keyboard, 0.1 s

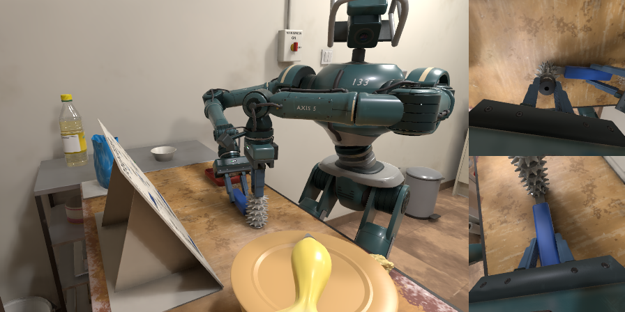R 13 398 801, 21 77 -61, -94 0 -33, 34. L 55 312 675, 0 100 -1, -17 1 99, 28. Base. Camera 414, 0 32 95, 100 0 0

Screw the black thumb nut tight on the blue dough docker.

R> x34 L> r1 e4 x28
